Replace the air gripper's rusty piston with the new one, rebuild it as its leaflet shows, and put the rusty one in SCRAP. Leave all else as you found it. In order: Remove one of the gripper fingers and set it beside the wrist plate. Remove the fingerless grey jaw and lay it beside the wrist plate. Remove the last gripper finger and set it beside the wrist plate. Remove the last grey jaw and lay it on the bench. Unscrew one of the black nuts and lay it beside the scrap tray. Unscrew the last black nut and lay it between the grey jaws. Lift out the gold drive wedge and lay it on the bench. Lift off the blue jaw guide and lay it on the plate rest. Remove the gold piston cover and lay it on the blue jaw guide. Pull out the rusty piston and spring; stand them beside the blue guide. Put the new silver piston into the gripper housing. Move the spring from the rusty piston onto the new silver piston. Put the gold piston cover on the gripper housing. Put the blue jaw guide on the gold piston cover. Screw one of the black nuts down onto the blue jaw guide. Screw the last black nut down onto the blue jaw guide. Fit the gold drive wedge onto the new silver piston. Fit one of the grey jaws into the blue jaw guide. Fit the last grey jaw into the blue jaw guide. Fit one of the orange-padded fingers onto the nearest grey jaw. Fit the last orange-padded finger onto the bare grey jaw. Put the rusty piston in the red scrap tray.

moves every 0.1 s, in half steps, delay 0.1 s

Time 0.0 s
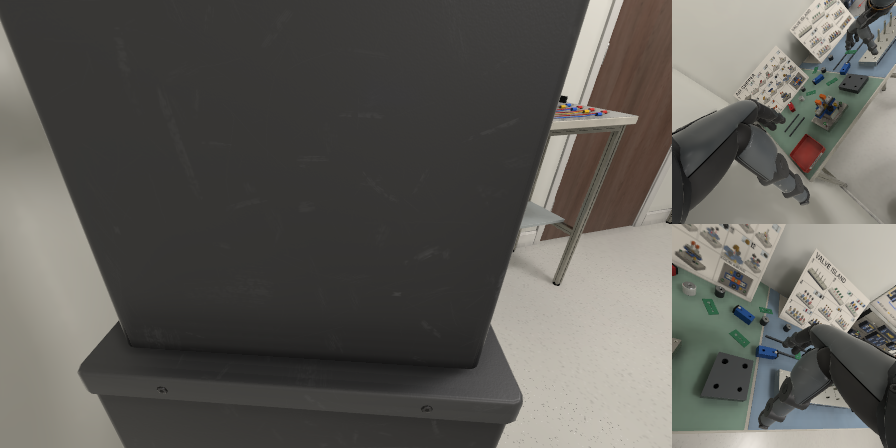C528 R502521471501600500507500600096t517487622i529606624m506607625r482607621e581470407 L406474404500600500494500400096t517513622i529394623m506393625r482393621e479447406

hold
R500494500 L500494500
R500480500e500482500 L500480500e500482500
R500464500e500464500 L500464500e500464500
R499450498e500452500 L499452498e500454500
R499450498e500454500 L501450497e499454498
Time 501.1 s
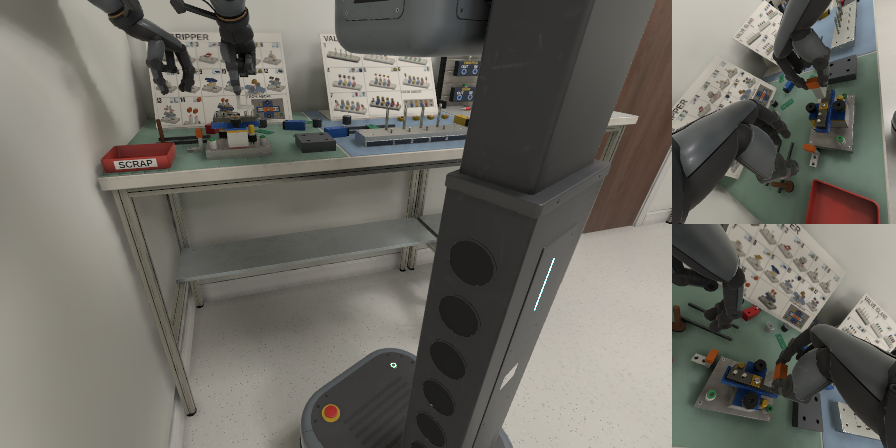C528 R445524462501600501494499600009t517529623i525563625m506545564r486542557e520450478 L410522456500600500448500415036t517479624i526427625m506427624r487460566e417460352

R500504496504500498500
hold
hold
hold
hold
hold
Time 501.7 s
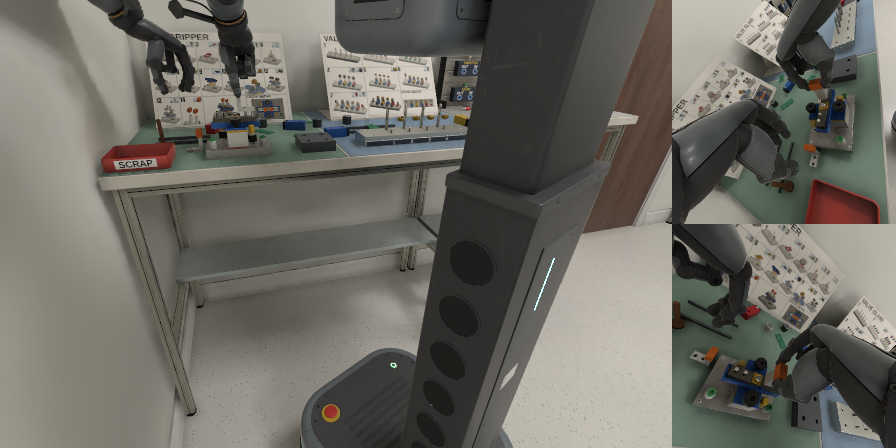C528 R445525462502600503494498600009t517529623i525563625m506545564r486542557e519450477 L410522456500600500448500415036t517479624i526427625m506427624r487460566e417460352

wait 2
R500500500499498498500
hold
R500500500499498498500
R499502503499498498500
R499504503499498498500
R500504500
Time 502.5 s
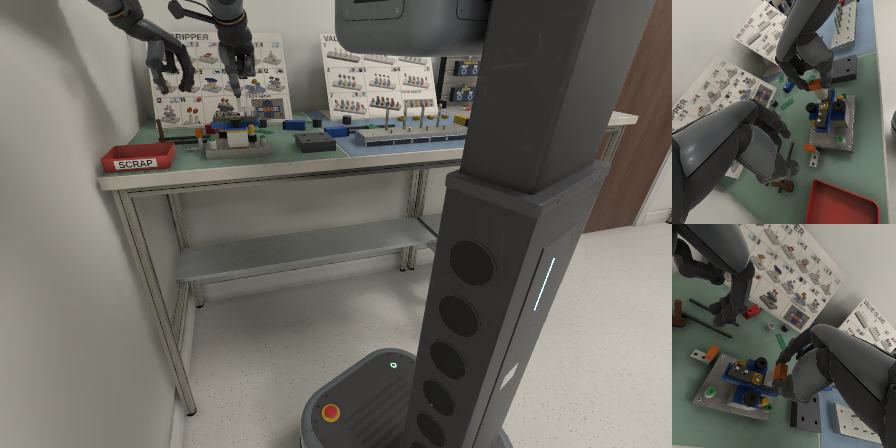C528 R445525462504600502492498600009t517529623i525563625m506545564r486542557e519450477 L410522456500600500448500415036t517479624i526427625m506427624r487460566e417460352

R502504499
R502504499
hold
hold
hold
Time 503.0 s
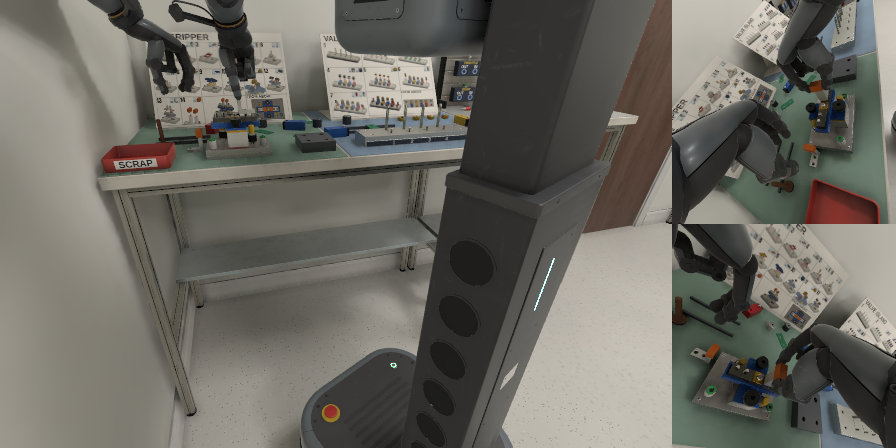C528 R445526462504600502492499600009t517529623i525563625m506545564r486542557e519451477 L410522456500600500448500415036t517479624i526427625m506427624r487460566e417460352

R500502500
R500504500
R500504500
R500504500
R500506500
R502506499
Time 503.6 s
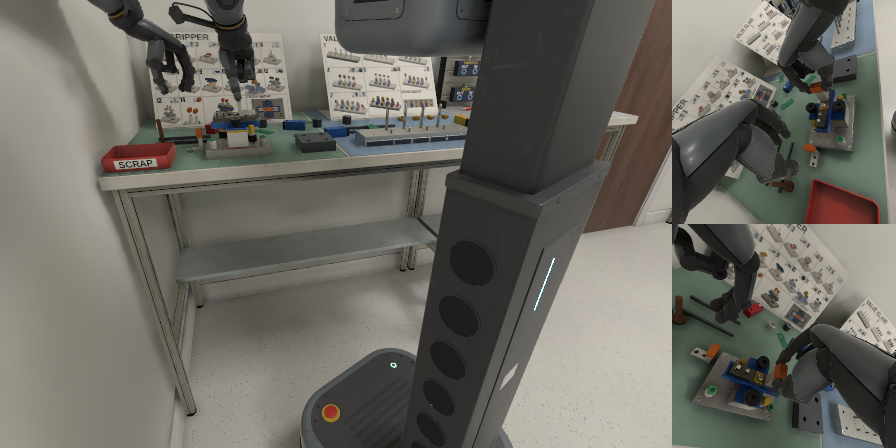C528 R445527462504600502492499600009t517529623i525563625m506545564r486542557e519451476 L410522456500600500448500415036t517479624i526427625m506427624r487460566e417460352

hold
hold
R500500500
hold
hold
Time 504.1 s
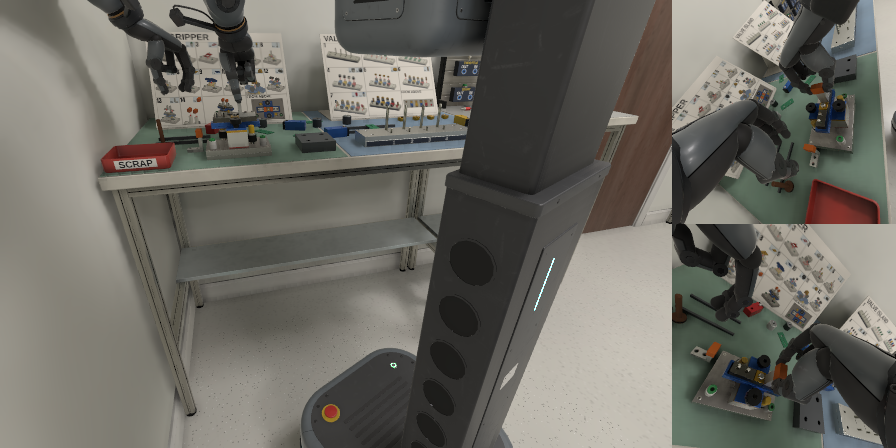C528 R445528462504600502492499600009t517529623i525563625m506545564r486542557e519452476 L410522456500600500448500415036t517479624i526427625m506427624r487460566e417460352

R500502500
R500504500
hold
hold
hold
R500504500
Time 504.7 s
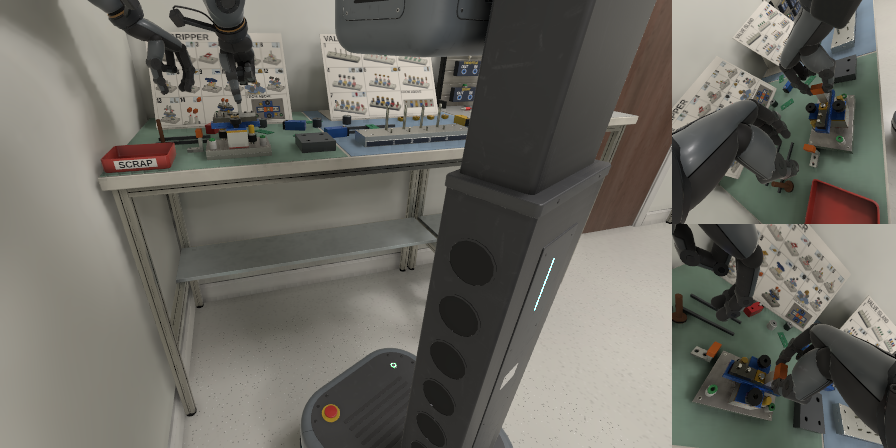C528 R445528462504600502492498600009t517529623i525563625m506545564r486542557e519452476 L410522456500600500448500415036t517479624i526427625m506427624r487460566e417460352

hold
R500506500
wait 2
Rt502511497i499489497
Rt501504499i500496499
Rt500499500i500501500
Rt500499500i500501500
Rt500498500i500502500
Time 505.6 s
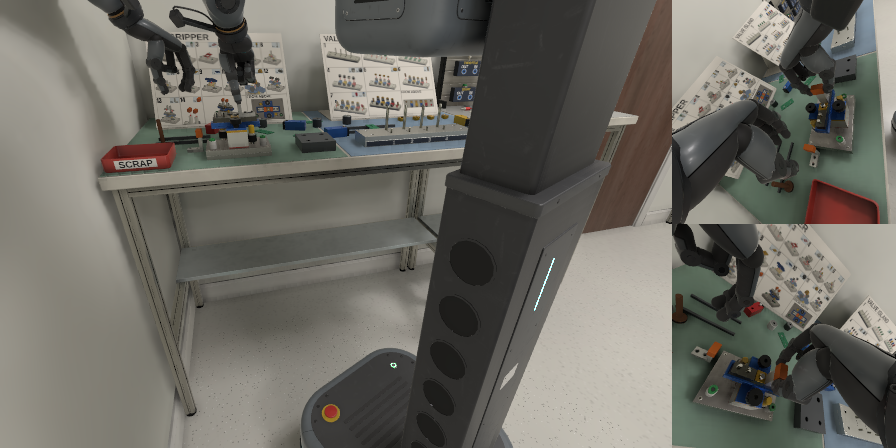C528 R445528462504600502492498600011t516527623i525564625m506545564r486542557e519452476 L410522456500600500448500415036t517479624i526427625m506427624r487460566e417460352

Rt500498500i500502500
Rt501494500i501506500m500500502r500499501
Rt501492500i501508500m500499505r500499505
Ri501507500m500498507r500498506
Rt500497500m500499507r500499506
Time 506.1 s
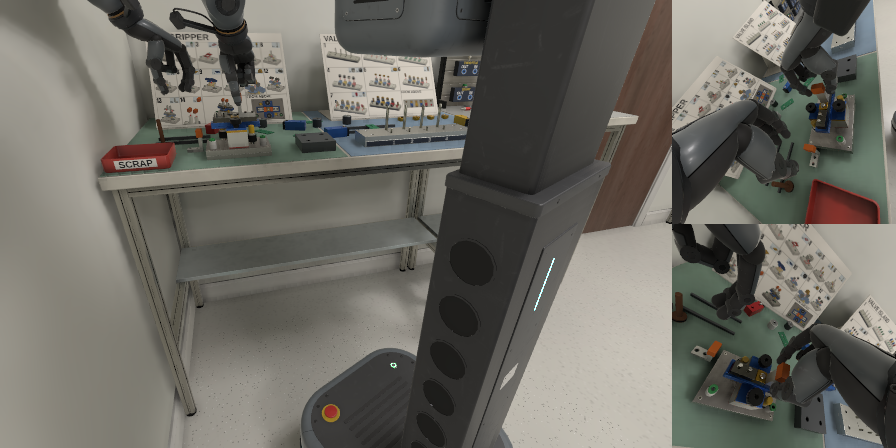C528 R445529462504600502492499600021t517520623i526571625m506544567r487541560e519452476 L410522456500600500448500415036t517479624i526427625m506427624r487460566e417460352

Rm500500506r500499505
hold
Rr500500502
Rm500500501
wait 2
Lt500501500i500498500
Lt500508501i501491502m500508497
Lt500520501i502479502m500524478
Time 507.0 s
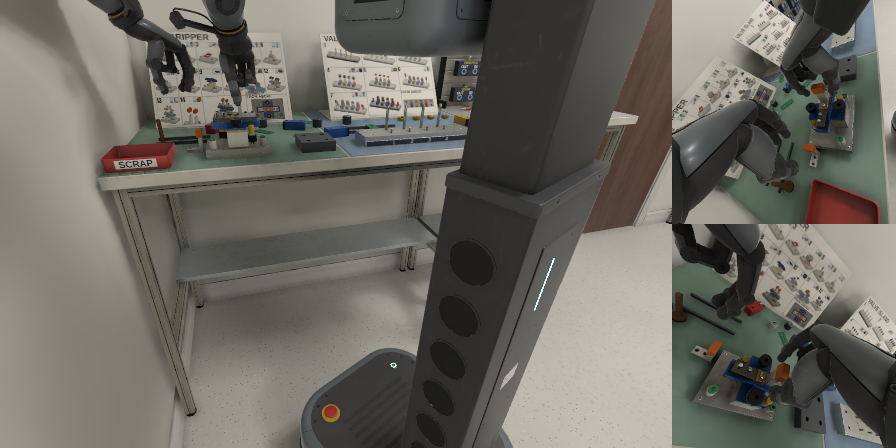C528 R445529462504600502492499600024t517519623i526574625m506544575r487540566e519452476 L410522456500600500448500415037t517480624i526426625m506428624r487460566e417460352

Lt500528499i502476500m500526463
Lt500526497i502478497m500518459
Lm500507475
Lm500501488
Lm500500495
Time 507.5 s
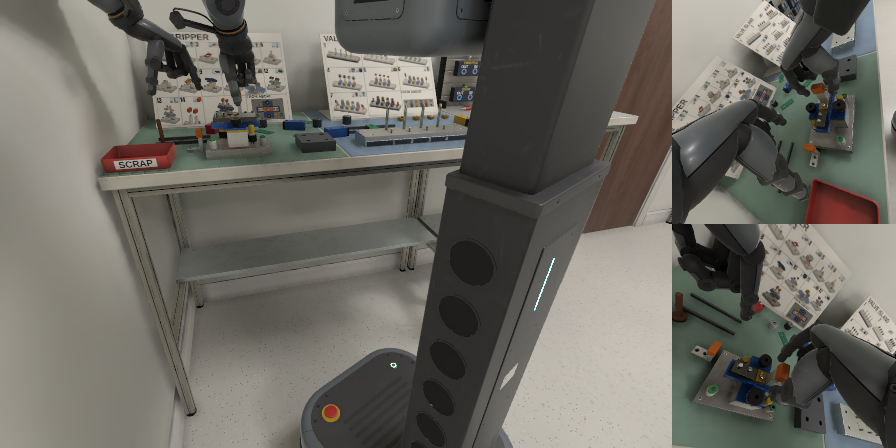C528 R445529462504600502492499600024t517519623i526574625m506544575r487540566e519452476 L410522456500600500448500415069t517512622i529396624m506456579r487460566e417460352

hold
R502492499
R502480499
R501466502t500502500i500498500
R501458502502498499500t500507499i499493499m500500499r500500499
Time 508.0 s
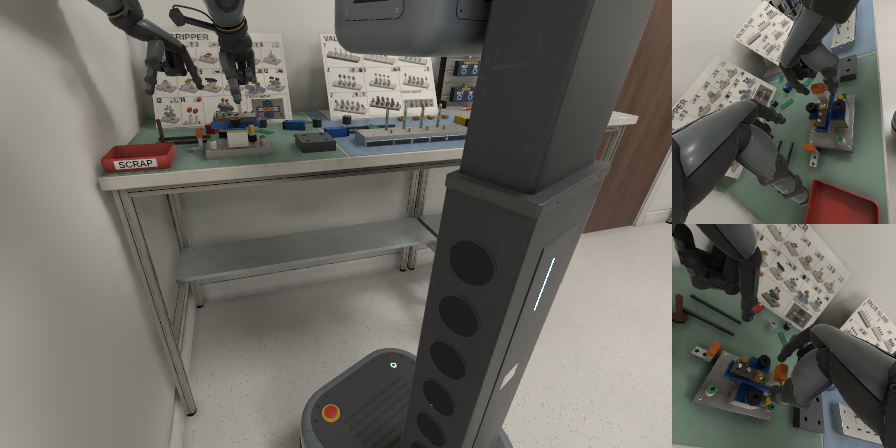C528 R445526462504600502492499600024t517519623i526574625m506544575r487540566e519450477 L410522456500600500448500415071t517513622i529395624m506456575r487460566e417460352

R507464506500492500500t500502500i500498500m500501500r500500501
R518484512498480501500t500508499i499493499m500500499r500500499
R531500524498464501500t500498501i500503501m500500501r500500501
R547512535498448501500
R556516542496436502500
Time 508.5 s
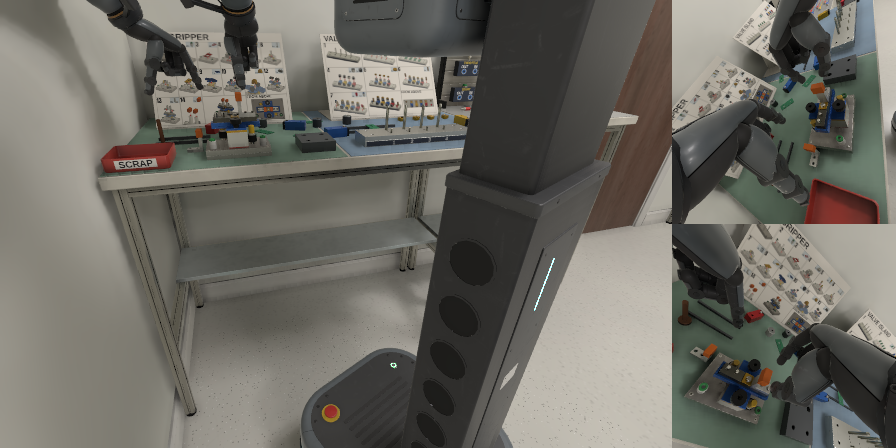C528 R449521466503600502472499596016t517524623i526569625m506544574r487540566e530445486 L410522456500600500448500414071t517513622i529395624m506456575r487460566e417460352

R564518545496428502500t500498500
R564518545496426502500
R561518542496430502500
R552516537499440503500
R541514531499452503500
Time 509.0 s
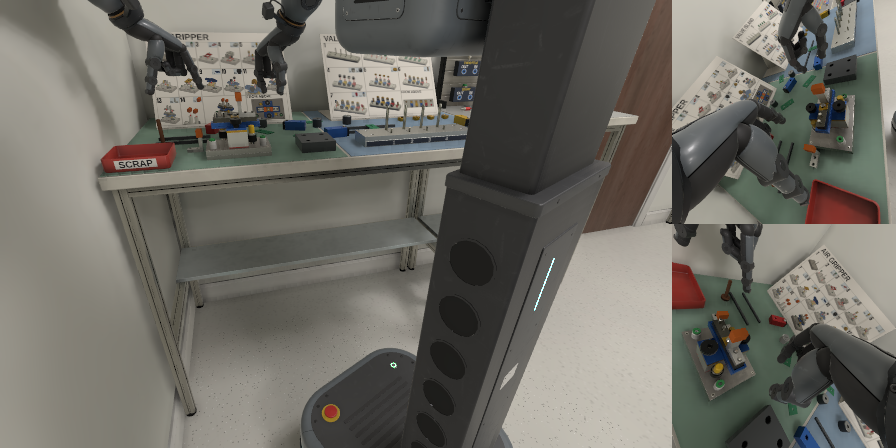C528 R466526477501600501420500560021t517521624i526572625m506544575r487540567e561442499 L410522456500600500448500415071t517513622i529395624m506456575r487460566e417460352

R528508521498466501500
R517506515498478501500
R510504509498488501500
hold
R501500502500498500500
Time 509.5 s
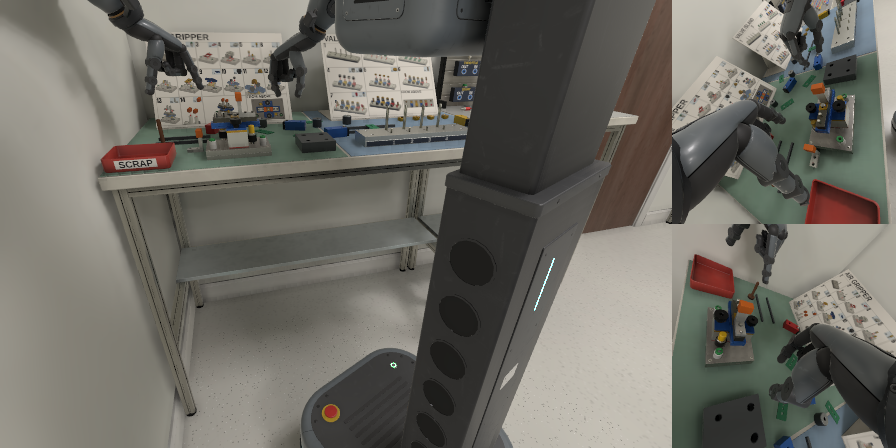C528 R472528481500600500408500539021t517521624i526572625m506544575r487540567e570443500 L410522456500600500448500415071t517513622i529395624m506456575r487460566e417460352

hold
hold
hold
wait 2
L503504501500492500500t500495502i499509501
L505512502500480500500t500489502i498515501
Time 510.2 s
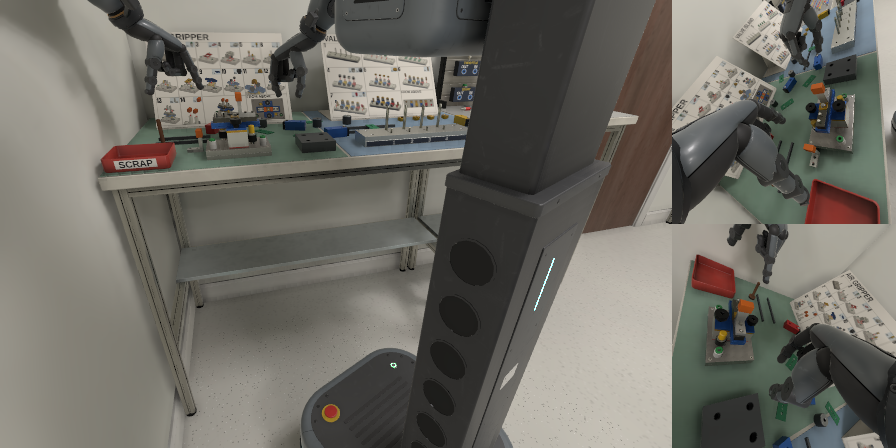C528 R472528481500600500408500538021t517521624i526572625m506544575r487540567e570443500 L410523456500600500450500413069t517512622i529397624m506456575r487460566e418460352

L509522505498464501500t500489502i499514501
L510530509498450501500t500490501i499512500
L514536512500440500500t500489500i499512500
L515540511500434500500t500490500i499511500
L518542512500432500500t500490500i499510500e503540492
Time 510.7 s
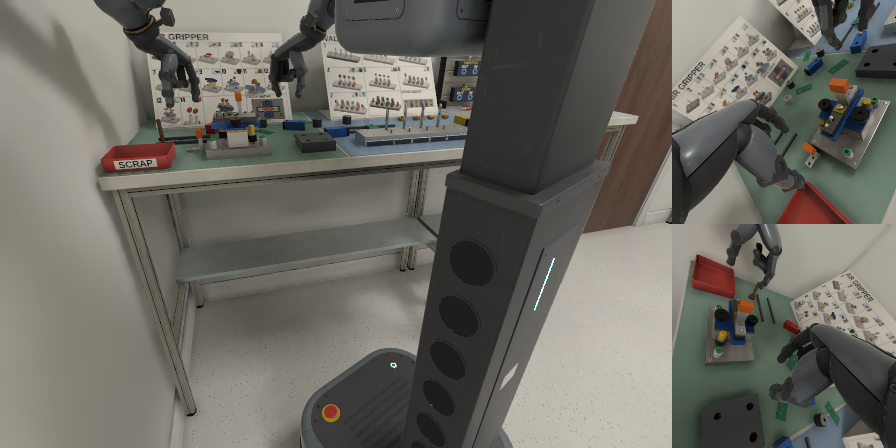C528 R472528481500600500408500538021t517521624i526572625m506544575r487540567e570443500 L413531458500600499494499400040t517495624i527419625m506456575r487460566e418460348

L519540514501434502500t500490500i500505500e505558496
L514534512503442503500t500491500i500504500e505554507
L513528510503450501500t500493500
L509522507501464502500t500501499i499505499
L506514504501478502500t500502500i500501500
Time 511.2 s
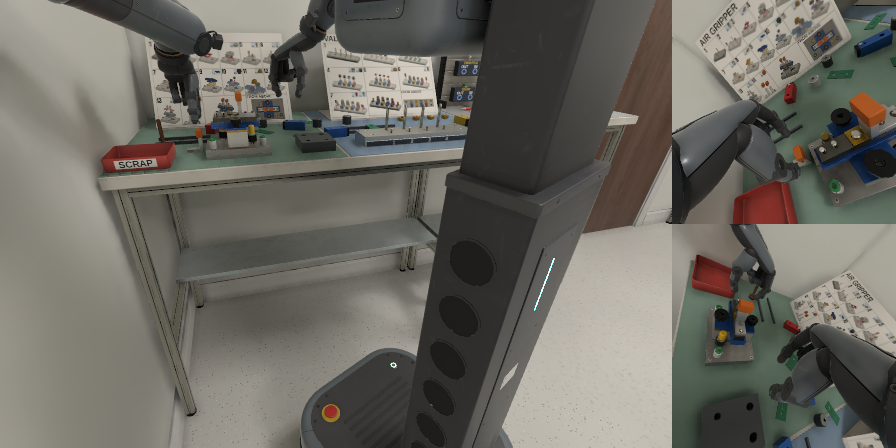C528 R472528481500600500408500538021t517521624i526572625m506544575r487540567e570443500 L417539461500600500542500409026t517484624i526427625m506456575r487460566e419473350

L503506501500488500500t500500499
L500502500t501491499i500506499m500500498r500500499
Lt500496500i500499500m500500499r500500501
Lm500501500
Lm500500501r500500501
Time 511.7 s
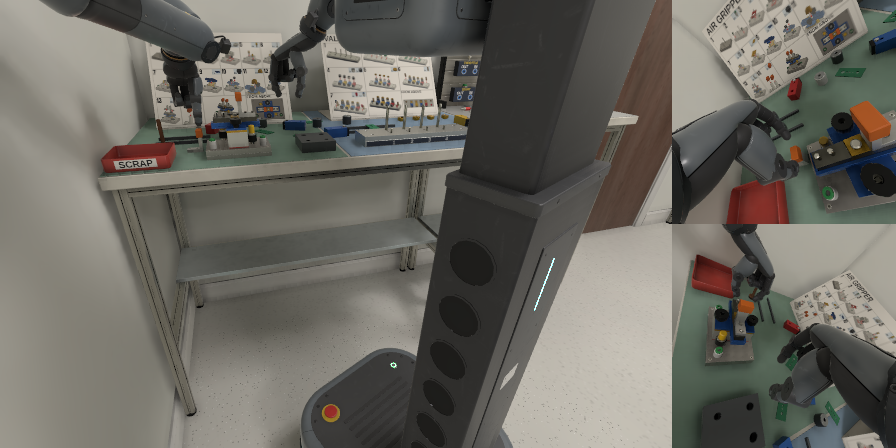C528 R472528481500600500408500538021t517521624i526572625m506544575r487540567e570443500 L417540461500600500547500412021t517480623i526429625m506456574r487460567e419474350

hold
hold
L497512499
L497524499
L500532500
L500530500
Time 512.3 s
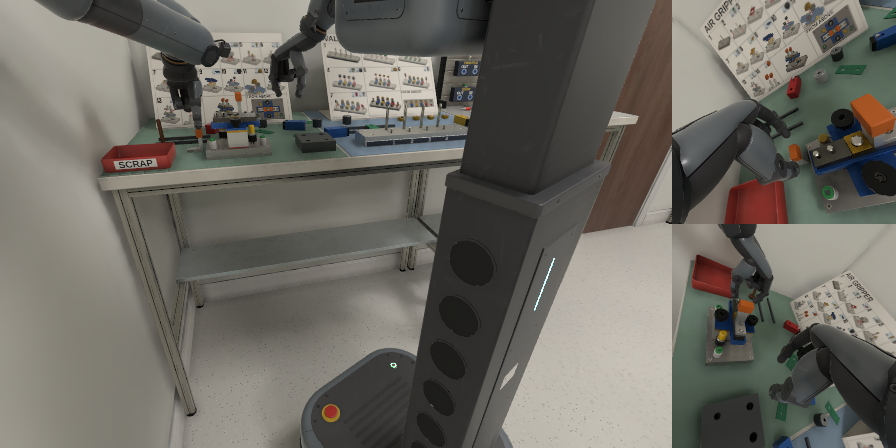C528 R472528481500600500408500538021t517521624i526572625m506544575r487540567e570443500 L417543461500600500547500412024t517482624i526426625m506456575r487460567e420475351

L500524500
L500520500
hold
L500504500
hold
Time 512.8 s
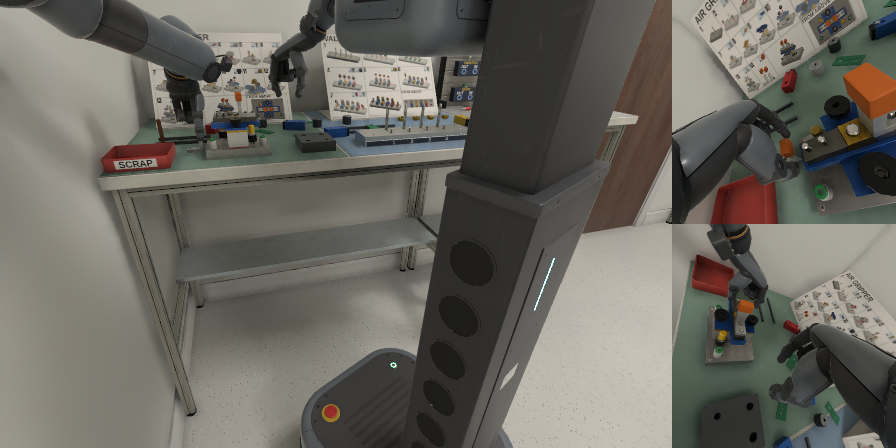C528 R472528481500600500408500538021t517521624i526572625m506544575r487540567e570442500 L417549461500600500547500412024t517482624i526426625m506456575r487460567e420479351

Lt500493500i500506500
Lt500488500i499511500
Lt500487500i499512500
Lt500497499i500503499r500500499
Lt501493498i500507498m500500498r500500498
Lt501488496i499513495m500500497r500500497
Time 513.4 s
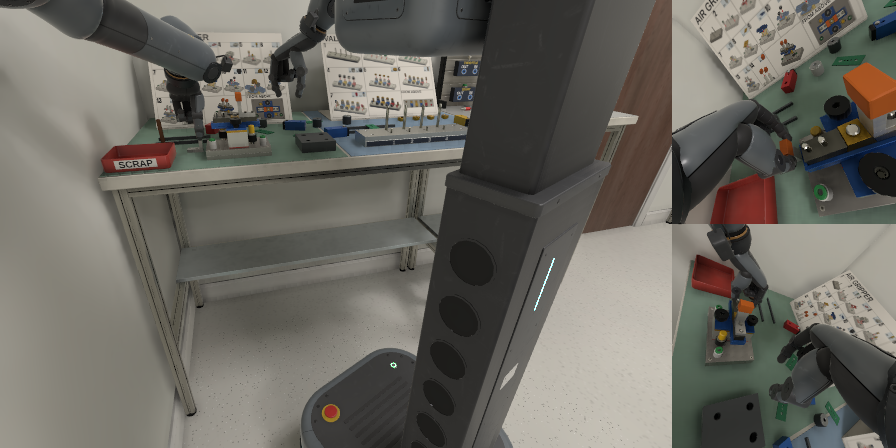C528 R472528481500600500408500539021t517521624i526572625m506544575r487540567e570443500 L417549462500600500547500412010t517472624i525435625m506456575r487460567e420479351

Lt502485496i499515495m500500497r500500497
Lm500500497r500500497
Lm500500497r500500497
Lm500500497r500500497
Lm500500497r500500497
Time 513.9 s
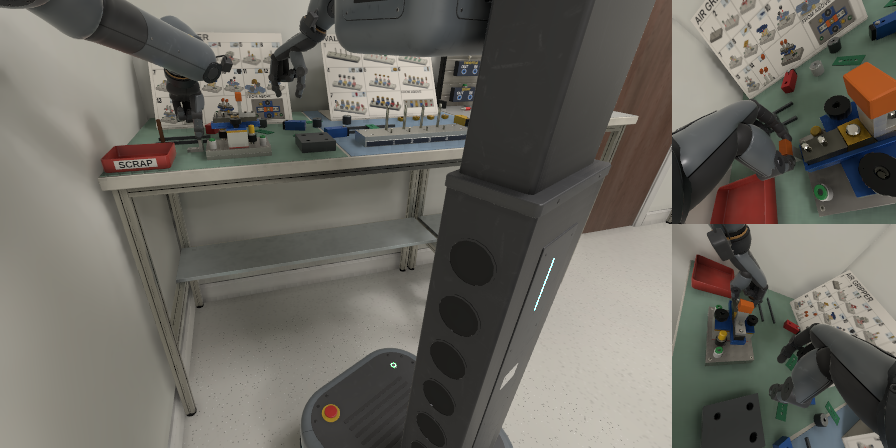C528 R472528481500600500408500538021t517521624i526572625m506544575r487540567e570443500 L417549462500600500547500412008t516471623i525437624m506456570r487460562e420479351

hold
Lm500500497r500499497
L500494500
L500484500m500500497
L502470499r500499499
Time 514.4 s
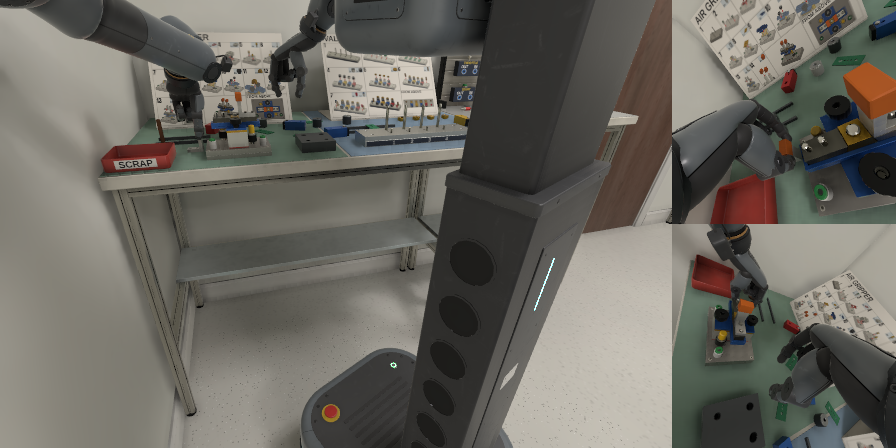C528 R472528481500600500408500538021t517521624i526572625m506544575r487540567e570443500 L417548462500600500547500412008t516471623i525437624m506456566r487459558e420478351

L506456500
L514436498
L523418497
L532414498498498501500t504486496m500499499r500499499e492456497
L537426495
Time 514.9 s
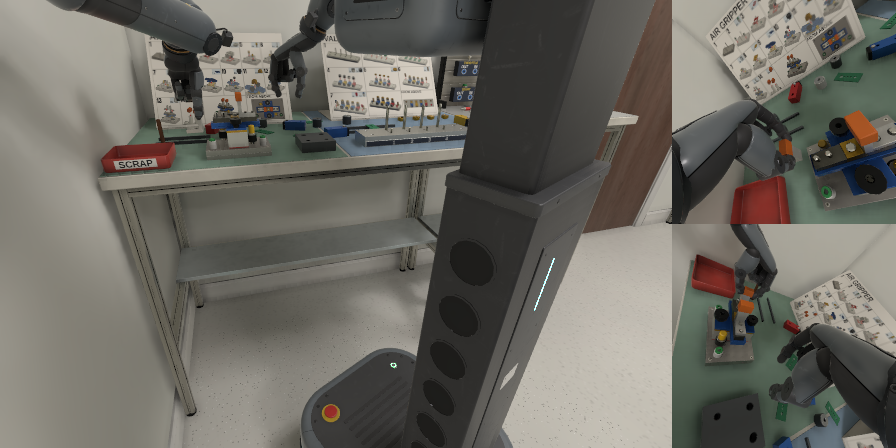C528 R472528481500600500408500538021t517521624i526572625m506544575r487540567e570443500 L419534461500600500547500412008t516470623i525437624m506456564r487458557e419472349

L538446497
L540468497500498500500
L546486496
L554496495499498498500
L548502495
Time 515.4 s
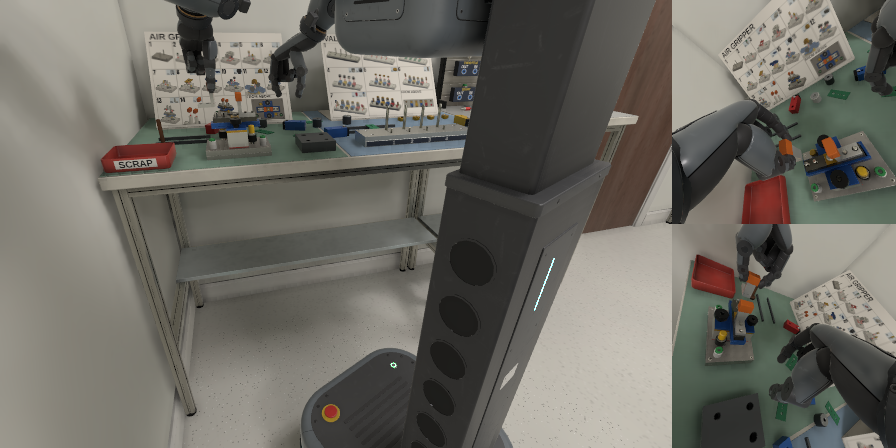C528 R472528481500600500408500539021t517521624i526572625m506544575r487540567e570443500 L431522460500600500549500413008t516470623i525436624m506455563r486457556e418468350

L531506496
L514508498
L504504500
hold
L500500500
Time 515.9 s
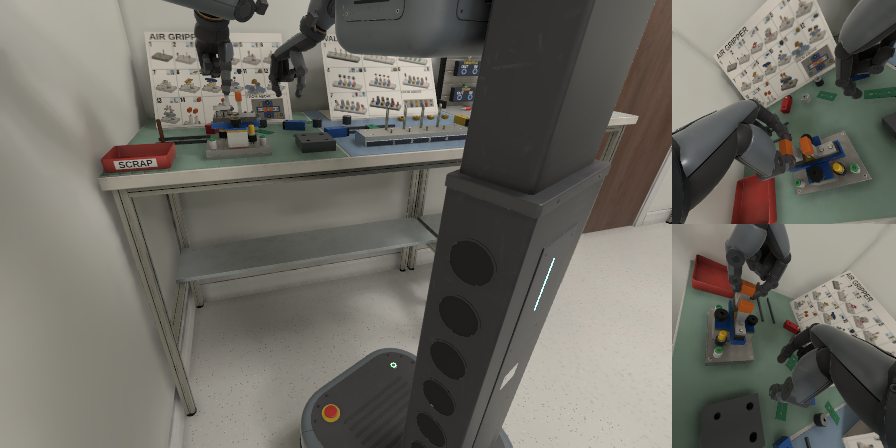C528 R472528481500600500408500539021t517521624i526572625m506544575r487540567e570443500 L437523459500600500549499413008t516470623i525436624m506455563r486457556e418470351

hold
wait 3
L500502500500498504500
L500504500499498507500
L503504501499500507500
L503504501499500507500
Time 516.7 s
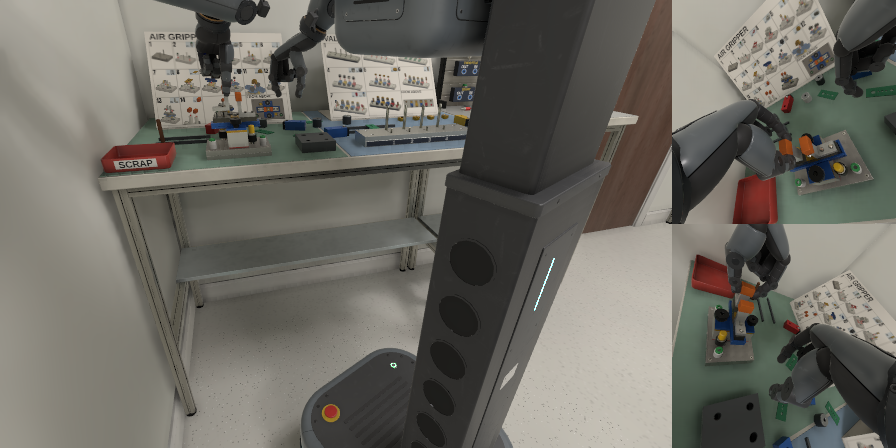C528 R472528481500600500408500538021t517521624i526572625m506544575r487540567e570443500 L437524459497600499550501413008t516470623i525436624m506455563r486457556e418470352

hold
L500504500500498504500
L500502500500498504500
hold
hold
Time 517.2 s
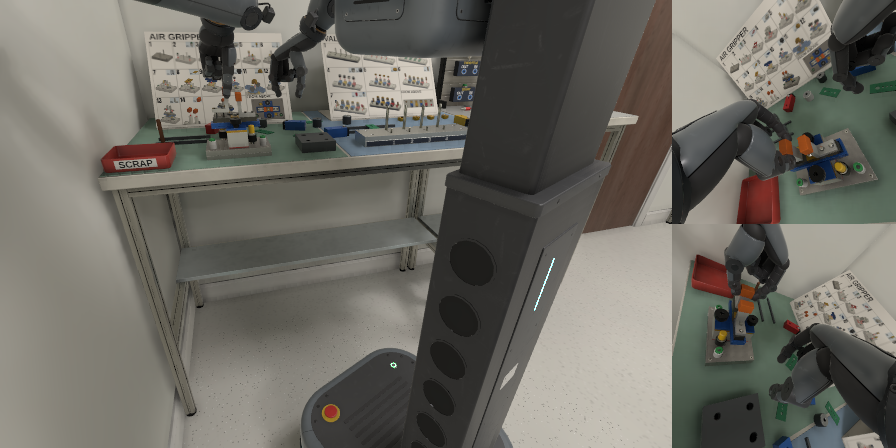C528 R472528481500600500408500538021t517521624i526572625m506544575r487540567e570443500 L437524459493600499551502414008t516470623i525436624m506455563r486457556e418471354

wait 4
L502500499500502500500
L502502499497504499500
L500504500
L500504500
L500506500
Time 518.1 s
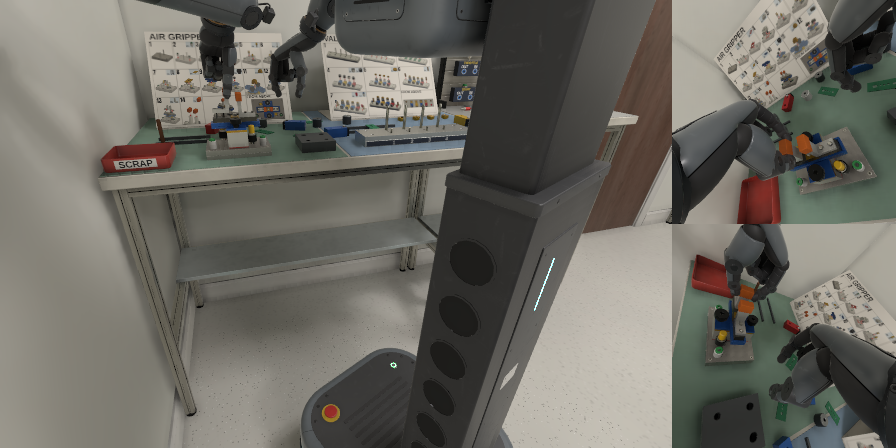C528 R472528481500600500408500539021t517521624i526572625m506544575r487540567e570443500 L437525459493600497549501413008t516470623i525436624m506455563r486457556e418471354

L500506500
hold
hold
hold
L502502499
L502504499
